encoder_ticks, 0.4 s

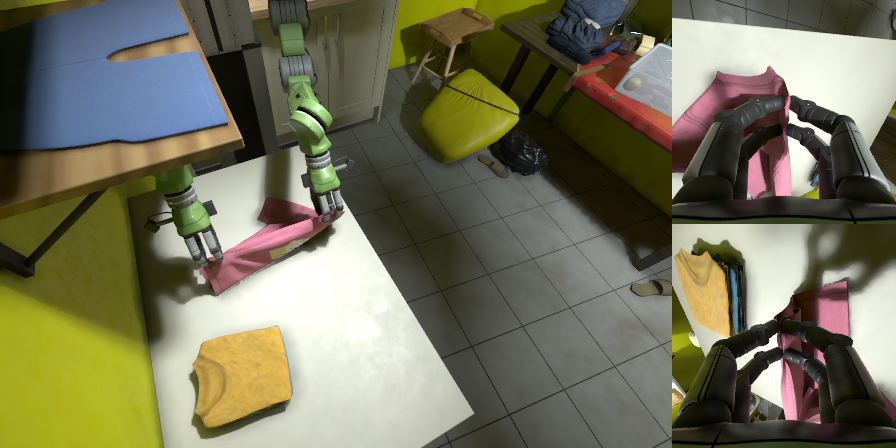R joints 3 -1 44 68 150 102 -35, 635 -215 122, 46 1 -89, -89 -2 -46, 1, tips 18 -11 145, 18 6 143, -18 7 143, -18 -8 144. L joints -13 5 39 66 141 106 -20, 625 94 108, 39 1 -92, 92 2 39, 0, tips 18 9 144, 18 -7 143, -18 -8 143, -18 8 143. Torso joints 726. Base. Camera 1058 -99 792, -49 24 -84, 41 91 2
2077,2041,2554,2819,3758,3204,1648,1,18,-11,145,18,6,143,-18,7,143,-18,-8,144,1897,2104,2495,2798,3649,3256,1820,0,18,9,144,18,-7,143,-18,-8,143,-18,8,143,726,0,0,2048

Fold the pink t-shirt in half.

2077,2047,2570,2832,3736,3253,1627,0,18,16,129,18,-26,121,-18,-26,121,-18,27,120,1897,2110,2510,2813,3625,3305,1792,0,18,-16,130,18,26,121,-18,25,122,-18,-26,121,707,0,0,2048
